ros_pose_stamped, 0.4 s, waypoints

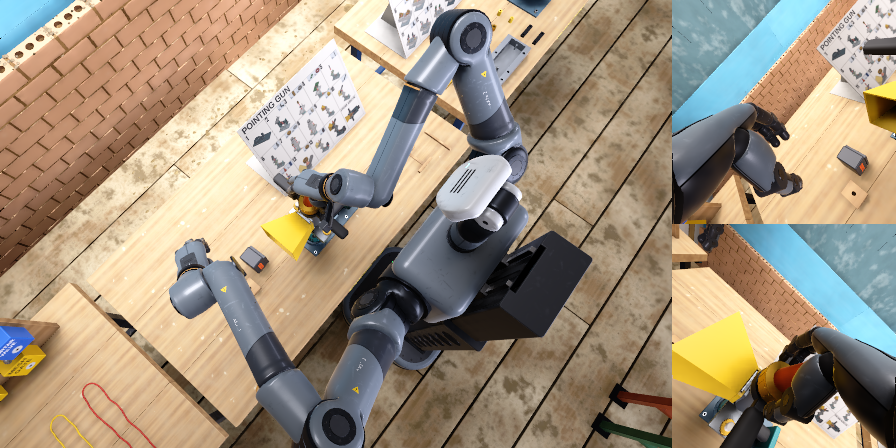R 392 92 320, 0 0 -100, 99 10 0, 64, tips 17 7 123, 27 86 125, 6 87 125, -13 40 66. L 472 368 334, 0 -1 -100, -94 34 0, 53, tips 16 -12 124, 27 -81 125, 6 -81 125, -13 -40 66. Base. Camera 111 330 1302, 19 -23 -96, -77 -63 0
right_pose: {position: {x: 0.3924, y: 0.0925, z: 0.3196}, orientation: {x: -0.669, y: -0.743, z: 0.000, w: 0.000}}
right_gripper: {position: 0.0635}
right_thumb: {thumb_x: 0.0167, thumb_y: 0.0066, thumb_z: 0.1235}
right_index: {index_x: 0.0272, index_y: 0.0864, index_z: 0.1247}
right_middle: {middle_x: 0.0056, middle_y: 0.0869, middle_z: 0.1249}
right_ring: {ring_x: -0.0131, ring_y: 0.0402, ring_z: 0.0663}
left_pose: {position: {x: 0.4716, y: 0.3677, z: 0.3340}, orientation: {x: 0.573, y: -0.819, z: 0.002, w: 0.002}}
left_gripper: {position: 0.0528}
left_thumb: {thumb_x: 0.0162, thumb_y: -0.0119, thumb_z: 0.1239}
left_index: {index_x: 0.0267, index_y: -0.0810, index_z: 0.1247}
left_middle: {middle_x: 0.0056, middle_y: -0.0814, middle_z: 0.1251}
left_ring: {ring_x: -0.0131, ring_y: -0.0404, ring_z: 0.0665}
base: {forward: 0.0000, left: 0.0000, turn_left: 0.000}

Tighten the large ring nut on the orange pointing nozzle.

right_pose: {position: {x: 0.3931, y: 0.0934, z: 0.3188}, orientation: {x: -0.670, y: -0.742, z: -0.001, w: 0.002}}
right_gripper: {position: 0.0644}
right_thumb: {thumb_x: 0.0168, thumb_y: 0.0060, thumb_z: 0.1235}
right_index: {index_x: 0.0272, index_y: 0.0872, index_z: 0.1247}
right_middle: {middle_x: 0.0056, middle_y: 0.0874, middle_z: 0.1249}
right_ring: {ring_x: -0.0132, ring_y: 0.0401, ring_z: 0.0659}
left_pose: {position: {x: 0.4712, y: 0.3695, z: 0.3341}, orientation: {x: 0.571, y: -0.821, z: 0.002, w: 0.003}}
left_gripper: {position: 0.0532}
left_thumb: {thumb_x: 0.0163, thumb_y: -0.0114, thumb_z: 0.1239}
left_index: {index_x: 0.0270, index_y: -0.0806, index_z: 0.1248}
left_middle: {middle_x: 0.0056, middle_y: -0.0815, middle_z: 0.1251}
left_ring: {ring_x: -0.0132, ring_y: -0.0404, ring_z: 0.0659}
base: {forward: 0.0000, left: 0.0000, turn_left: 0.001}
